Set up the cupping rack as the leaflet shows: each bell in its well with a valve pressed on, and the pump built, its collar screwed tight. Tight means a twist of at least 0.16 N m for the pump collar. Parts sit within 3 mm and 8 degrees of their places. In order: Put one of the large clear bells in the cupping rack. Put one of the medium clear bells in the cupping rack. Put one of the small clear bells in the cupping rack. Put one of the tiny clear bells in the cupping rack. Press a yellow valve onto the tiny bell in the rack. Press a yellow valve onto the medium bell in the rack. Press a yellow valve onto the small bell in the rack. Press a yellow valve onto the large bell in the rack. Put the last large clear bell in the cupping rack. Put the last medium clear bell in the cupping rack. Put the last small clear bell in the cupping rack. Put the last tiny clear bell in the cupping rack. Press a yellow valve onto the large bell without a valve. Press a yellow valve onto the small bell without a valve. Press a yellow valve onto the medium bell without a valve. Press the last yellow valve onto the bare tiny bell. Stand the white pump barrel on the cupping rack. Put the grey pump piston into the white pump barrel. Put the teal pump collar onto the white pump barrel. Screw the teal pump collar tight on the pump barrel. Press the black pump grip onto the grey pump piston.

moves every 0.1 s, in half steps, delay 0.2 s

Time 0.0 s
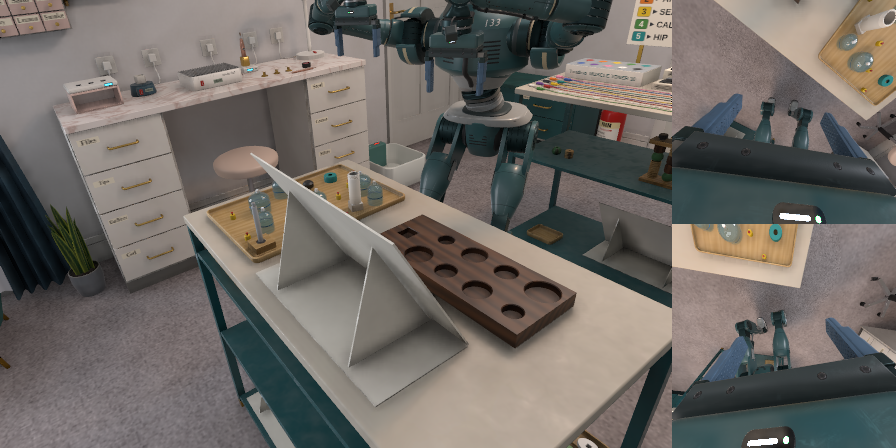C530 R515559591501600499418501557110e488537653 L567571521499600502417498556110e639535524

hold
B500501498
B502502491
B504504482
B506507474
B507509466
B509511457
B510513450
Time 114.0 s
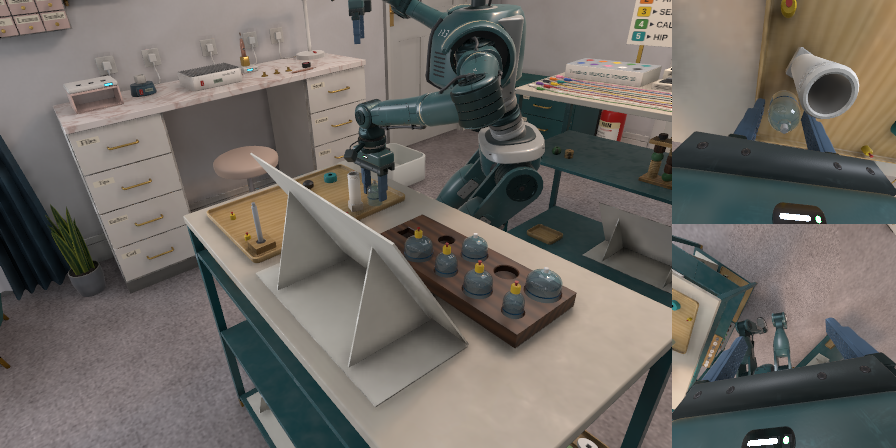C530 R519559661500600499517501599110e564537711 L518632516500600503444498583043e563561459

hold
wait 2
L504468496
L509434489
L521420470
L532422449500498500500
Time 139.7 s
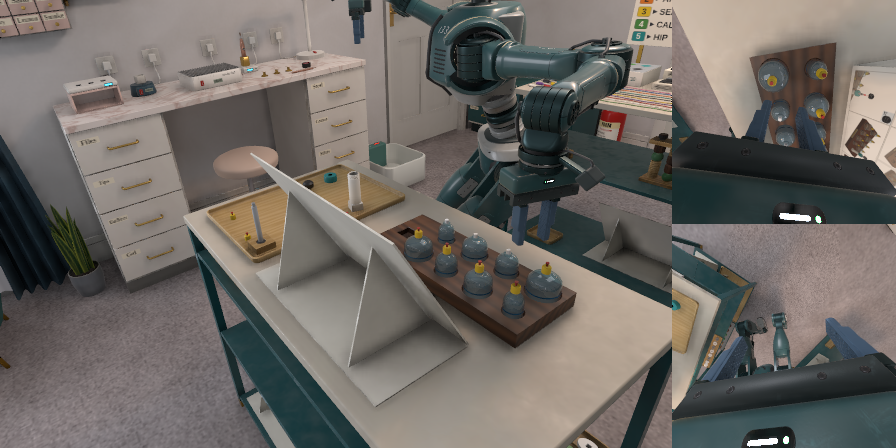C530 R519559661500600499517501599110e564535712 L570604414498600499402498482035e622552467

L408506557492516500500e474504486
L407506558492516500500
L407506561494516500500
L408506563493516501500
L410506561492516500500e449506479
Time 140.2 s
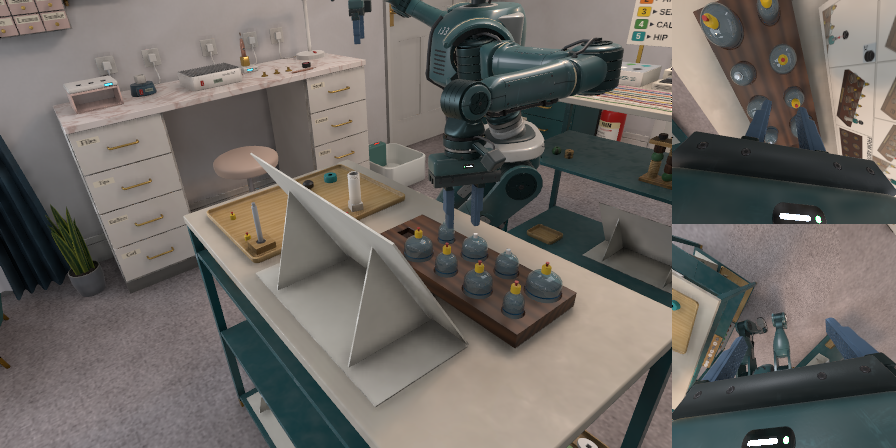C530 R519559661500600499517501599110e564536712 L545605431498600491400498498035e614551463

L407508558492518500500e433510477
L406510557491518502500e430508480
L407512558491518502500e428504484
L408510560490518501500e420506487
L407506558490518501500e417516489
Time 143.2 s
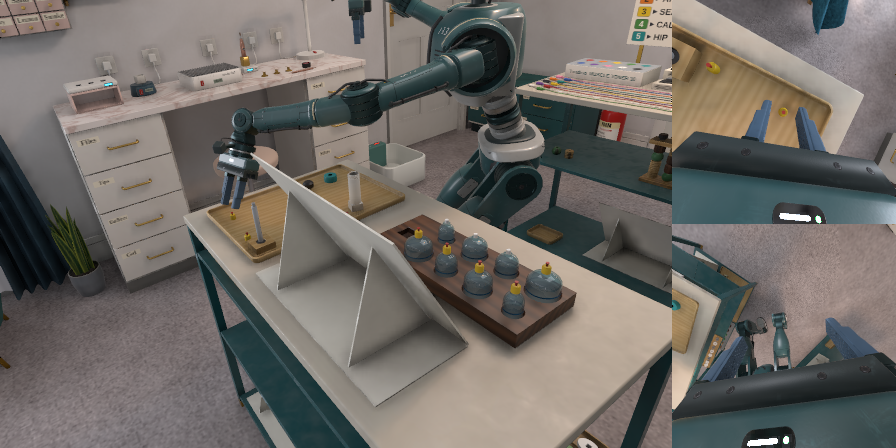C530 R519559661500600499517501599110e564536712 L424629509468588466426499567035e511570507

L497538506
L499532501
L500518500
hold
hold
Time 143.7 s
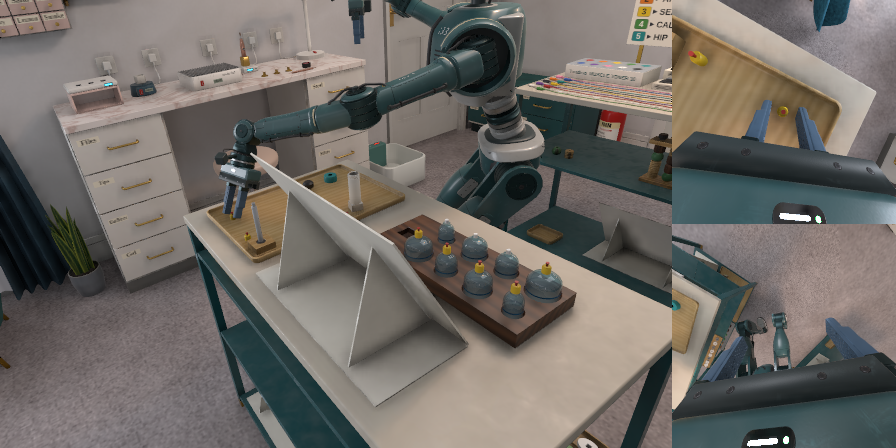C530 R519559661500600499517501599110e564536712 L423637510468588466426499567035e511574511

L500500500
L500500500500500500471
hold
hold
hold
hold
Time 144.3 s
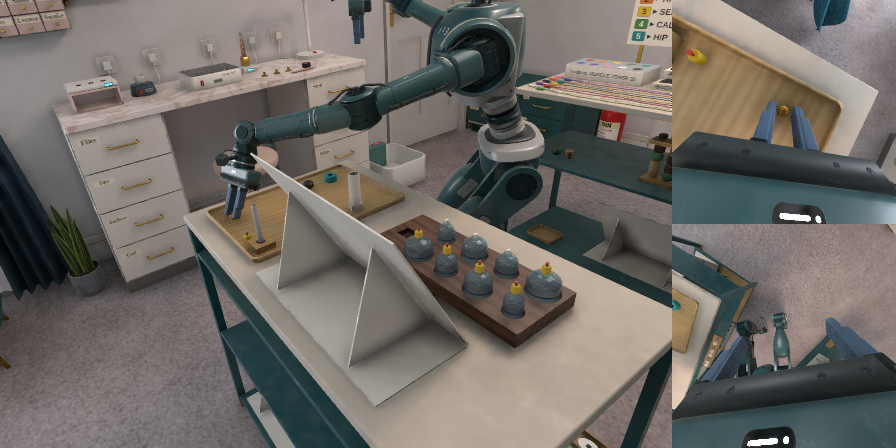C530 R519559661500600499517501599110e564536712 L423637510468588466426499567015e511574511

hold
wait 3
Le504516502
Le506524503
Le504524504
Le505524506
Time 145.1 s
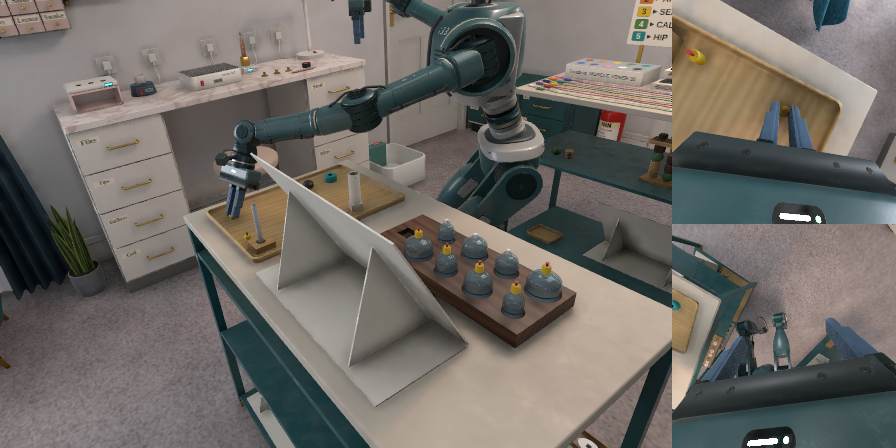C530 R519559661500600499517501599110e564536712 L423637510468589467426499567014e511577511

Le505524509
Le504522510
Le504520510
Le505520512
Le504520513
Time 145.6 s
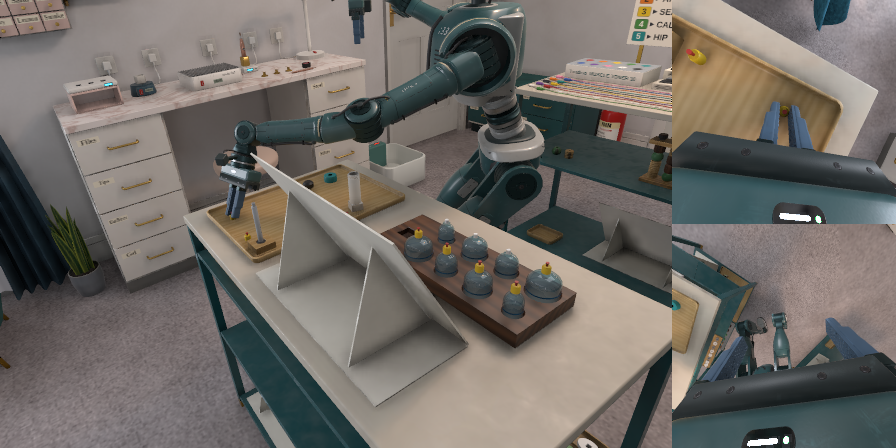C530 R519559661500600499517501599110e564536712 L423637510468588466426499567014e513583513

Le504520516
L504492496
L519468491
L539454478500498500500
L567460460500492500500
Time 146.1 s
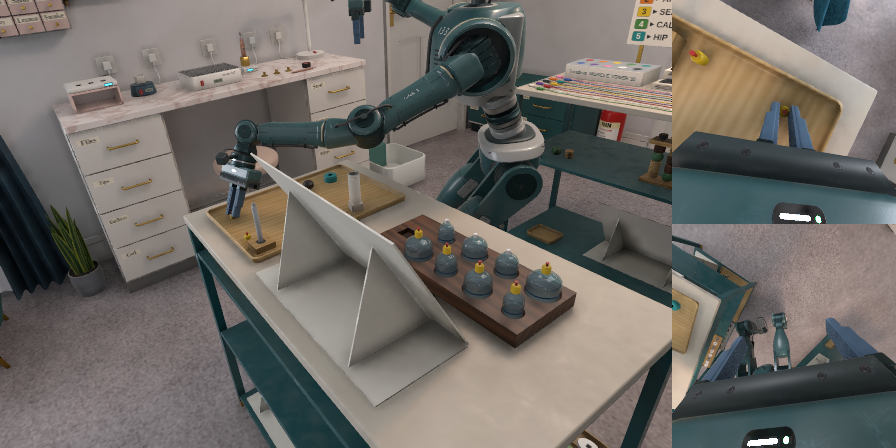C530 R518559661500600499517501599110e564536712 L425634509467588466426499568014e515587512

L589472446501488499500e559530410
L600478441501488499500e569528412
L602482442501486499500
L597480443499484499500
L597480443500484497500
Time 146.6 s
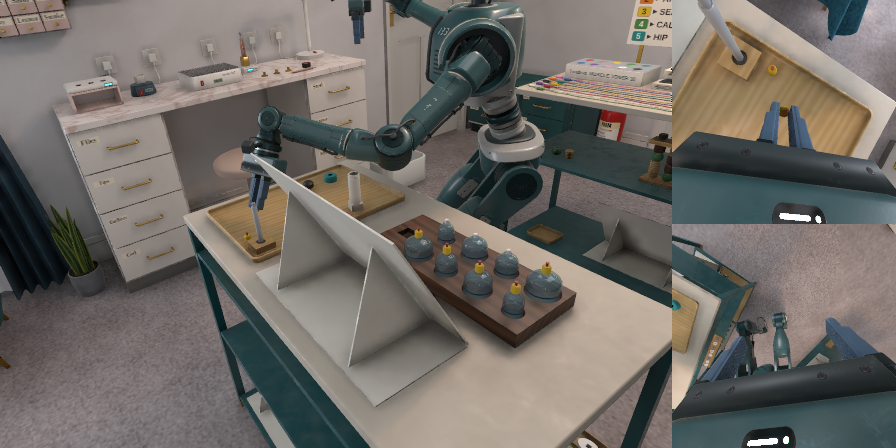C530 R519559661500600499517501599110e564536712 L448625496470588464420498560014e531593489

L599480442501484499500
L599480442501484499500e578474431
L599478442500484497500e578464437
L589480449500484497500
L571484459501486499500
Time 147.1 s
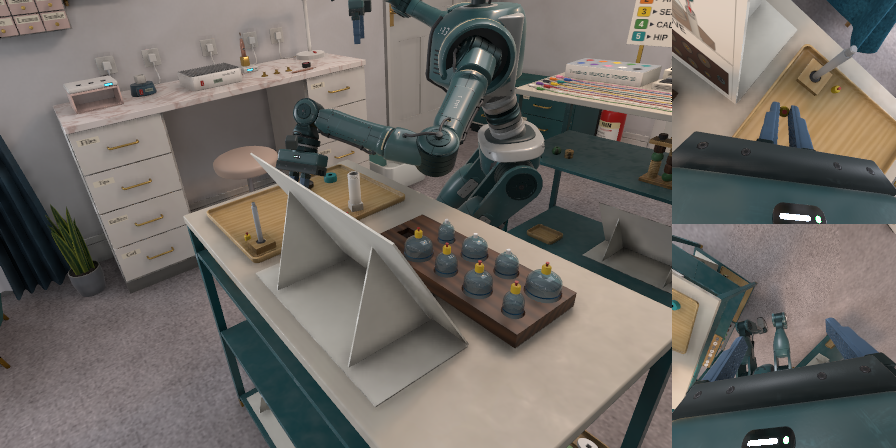C530 R519559661500600499517501599110e564536712 L474619480476588460412498548014e552587469

L557488467501488499500
L551490470501490499500e545432469
L545490475501492499500e541436476
L538492482500494500500e532466487
L532494484499494499500
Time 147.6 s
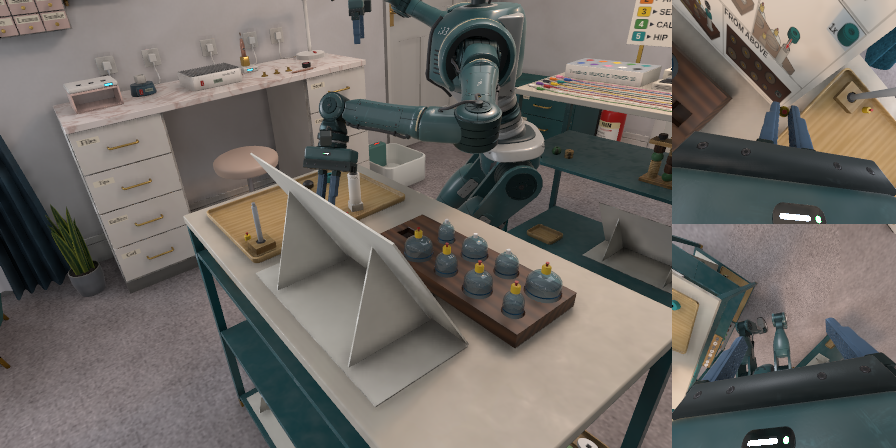C530 R519559661500600499517501599110e564536712 L490615471480588458408498539014e566570459

L530496483499494499500
L531494480500494500500
L531494480500494500500
L538492476499492499500
L561486463499488499500
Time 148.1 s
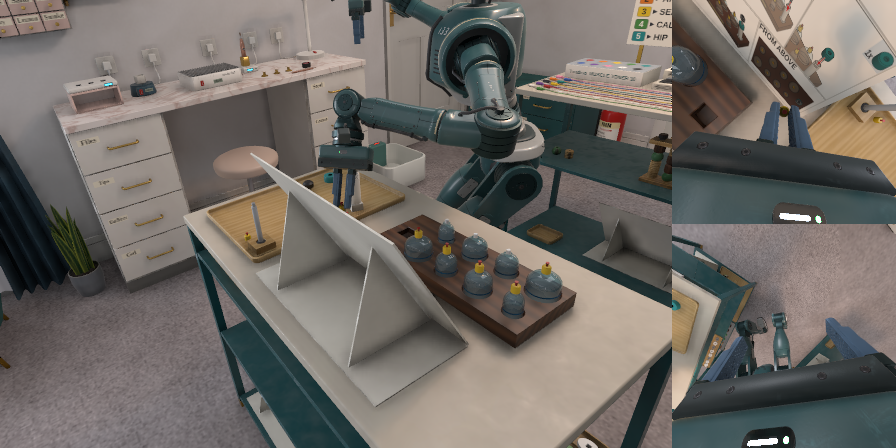C530 R519559661500600499517501599110e564536712 L498614466482589457406498534014e574579460

L584482450500484500500
L594480443500482500500
L596478442499482499500
L596478442499484499500
L599480442499484499500e573512520
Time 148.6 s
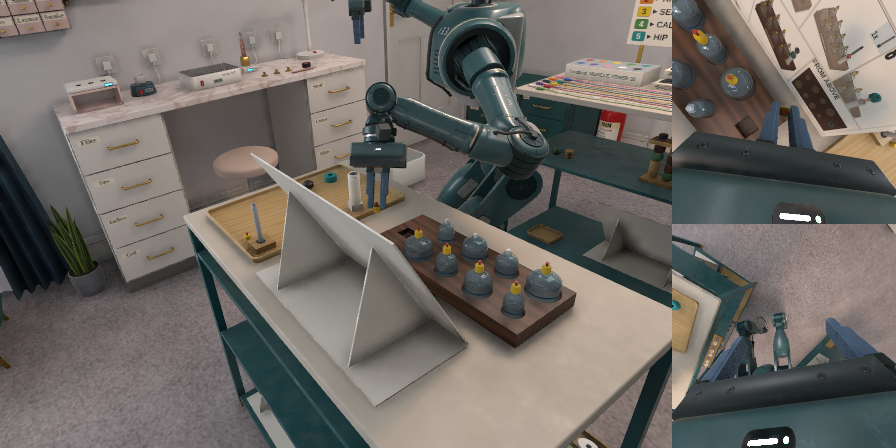C530 R519559661500600499517501599110e564536712 L519609453488589455402498521014e592592465

L599482445499484499500e573502520
L599482445499484499500e567502523
L599480445499486499500
L596480445500486500500
L594480443500486500500
